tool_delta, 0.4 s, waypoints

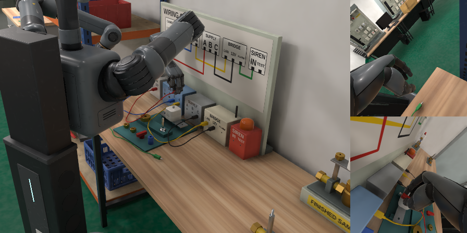R 14 596 1442, 4 100 2, 54 0 -84, 7, tips 17 35 123, 25 59 124, 6 58 124, -14 43 56. L -363 569 1502, 0 100 0, 98 0 20, 22, tips 17 -27 124, 25 -66 125, 6 -66 125, -13 -40 67. Base. Camera 747, 1 45 89, 100 -2 0

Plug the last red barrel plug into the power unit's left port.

R514499533500501498493t503523490i499488496m500490495r500500500 L500500500500500500499t500500500i500500500m500500500r500500500 B500500500
